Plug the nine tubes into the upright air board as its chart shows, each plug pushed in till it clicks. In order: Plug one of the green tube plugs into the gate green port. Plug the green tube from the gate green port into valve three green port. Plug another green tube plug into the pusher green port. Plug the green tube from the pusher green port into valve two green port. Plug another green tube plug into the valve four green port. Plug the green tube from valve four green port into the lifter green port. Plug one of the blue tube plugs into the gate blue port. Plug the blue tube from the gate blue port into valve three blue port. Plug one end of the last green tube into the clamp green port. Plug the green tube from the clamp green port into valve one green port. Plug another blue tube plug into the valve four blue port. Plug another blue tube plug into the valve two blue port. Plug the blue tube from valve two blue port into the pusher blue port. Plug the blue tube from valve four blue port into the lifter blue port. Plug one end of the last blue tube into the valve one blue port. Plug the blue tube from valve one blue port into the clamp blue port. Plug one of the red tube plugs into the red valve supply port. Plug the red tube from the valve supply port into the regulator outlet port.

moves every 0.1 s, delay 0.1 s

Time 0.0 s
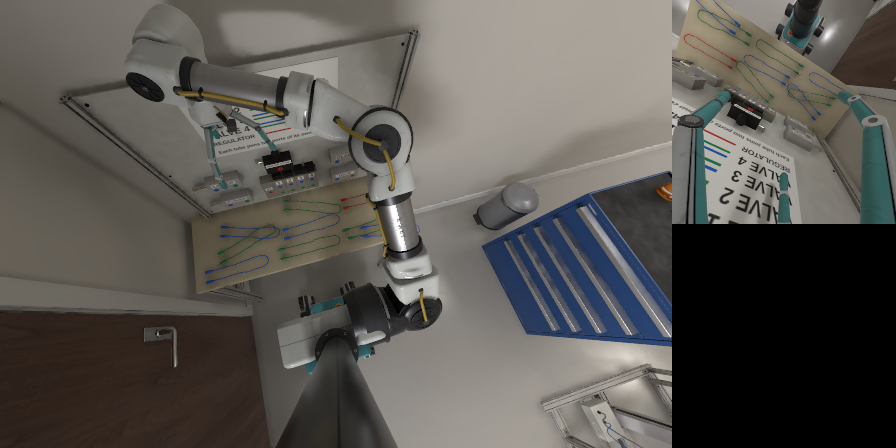C569 R437638353500600500404500471175t500404700i583548700m417548700e521583320 E484569

R499499498
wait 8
R500499497
R502499489t500506500i495497500m505497500
R504499481t500512500i490494500m510494500
R504499482t500512500i490494500m510494500
Rt500511500i491495500m509495500
Rt500511500i490495500m510495500
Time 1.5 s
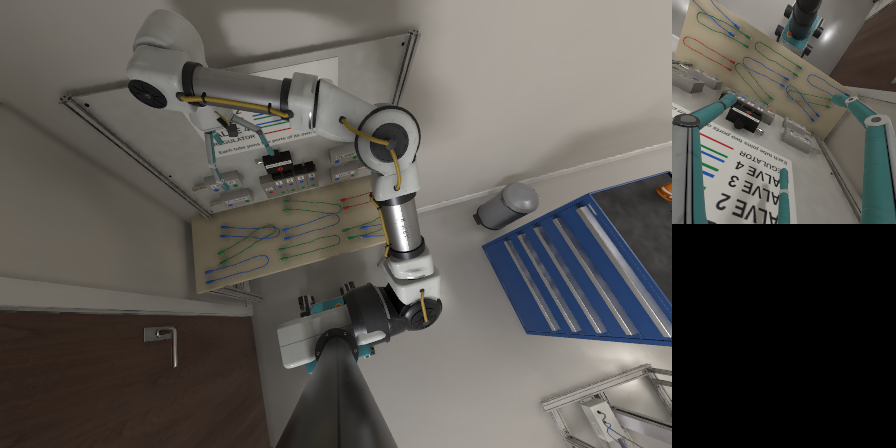C569 R438638349500600500404500471157t500415700i574542700m426542700e523581319 E484569

Rt500511500i490495500m510495500
Rt500511500i491495500m509495500
R499499497t500511500i491494500m509494500
Rt500511500i491494500m509494500
Rt500511500i490494500m510494500
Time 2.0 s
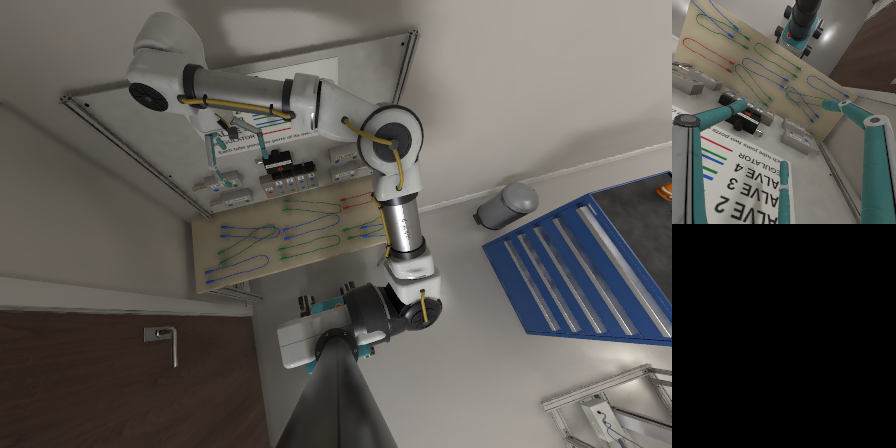C569 R438638349500600500404500471124t500433700i560535700m440535700e524581319 E484569

R498499497t500511500i490494500m510494500
R498498496t500511500i490494500m510494500
R498498496t500511500i490494500m510494500
Rt500512497i490494500m510494500
Rt500512486i490494490m510494490
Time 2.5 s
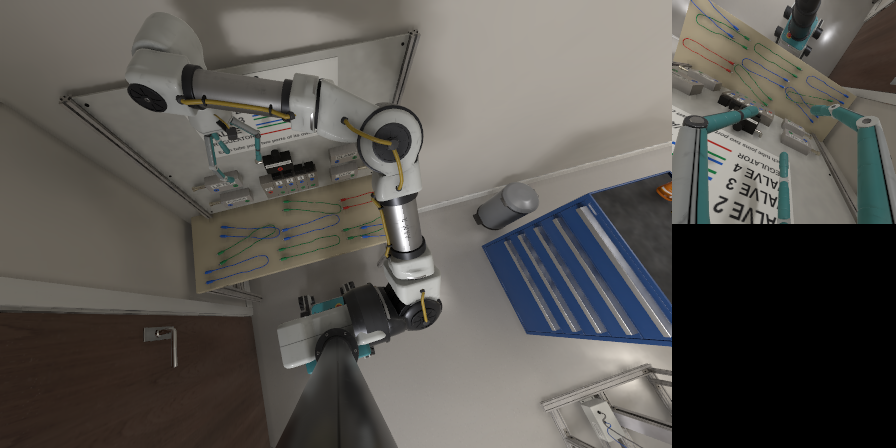C569 R438638348500600500404500471088t500451700i544525700m456525700e524581319 E484569

Rt500512477i489494480m511494480
Rt500512473i490494470m510494470
Rt500511482i491495478m509495478
Rt500510491i492495488m508495488
Rt500509498i492495497m508495497 B497505500
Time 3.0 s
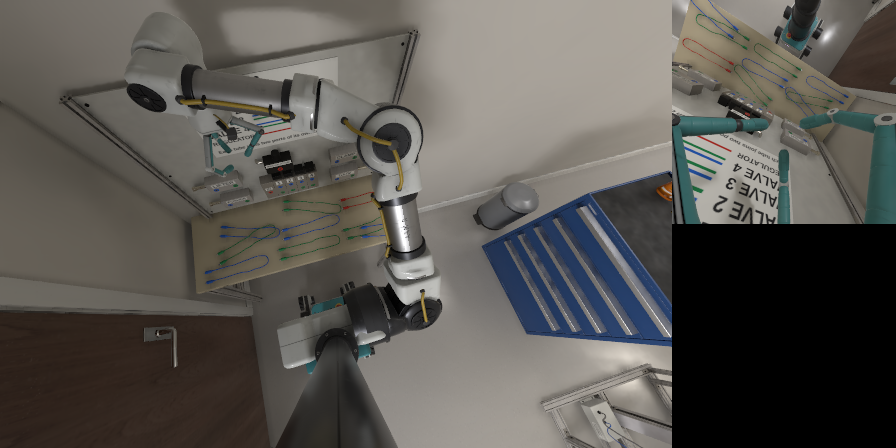C569 R438638348500600500404500471045t500472670i525514670m475514670e524581319 E484569

Ri495497499m505497499 B492515500
Rt500504500i495498500m505498500 B485527500
Rt500503498i496498498m504498498 B479538500
Rt500501500i499500500m501500500 B474547500
Ri499500500m501500500 B471552499
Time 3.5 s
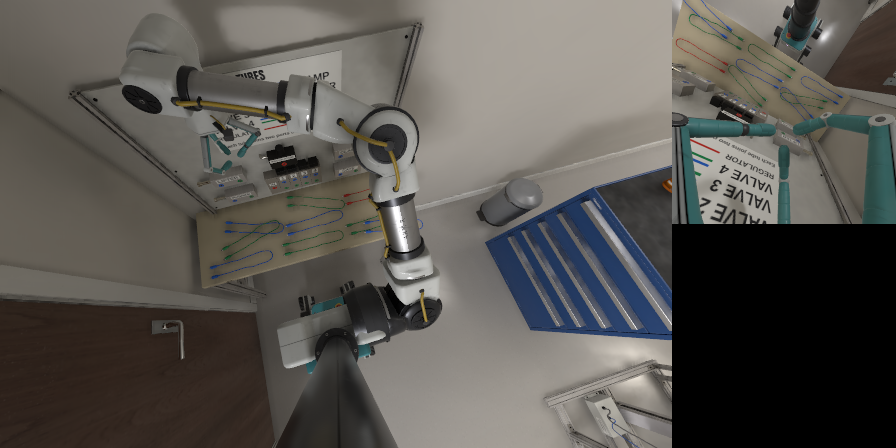C569 R435638346499600499404499471025t500482667i516509667m484510667e517581316 E484569

Ri500500501m500500501 B469554499
B469553500
B471550500
B475543500
B480535500
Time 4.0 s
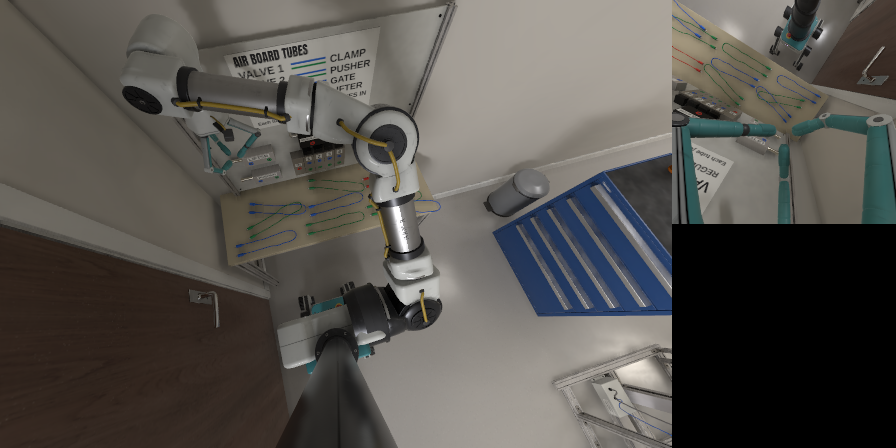C569 R437638348500600500404500471024t500482668i516509667m484509667e523581319 E484569

B486525500
B493513500
hold
hold
hold
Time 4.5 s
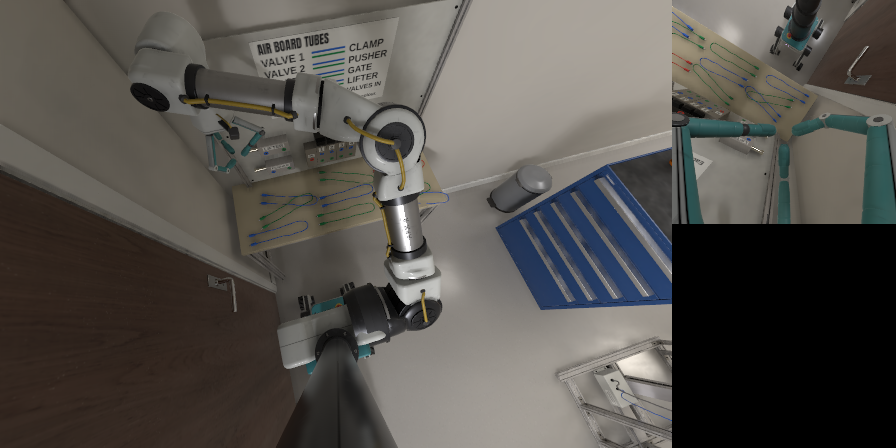C569 R440638349501600500404501471024t500482668i516509667m484509667e529581321 E484569

hold
hold
hold
hold
hold
